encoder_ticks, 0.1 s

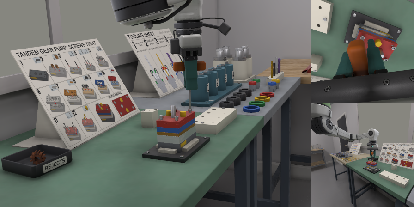R joints -15 79 91 114 -79 -94 -106, 616 -262 999, 0 0 -100, -13 99 0, 21. Torso joints 483. Base. Camera 612 724 1169, 10 -97 -21, -99 -8 -6
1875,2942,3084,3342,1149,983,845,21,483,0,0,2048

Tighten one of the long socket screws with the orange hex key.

1872,2967,3103,3344,1133,1011,1183,0,482,0,0,2048
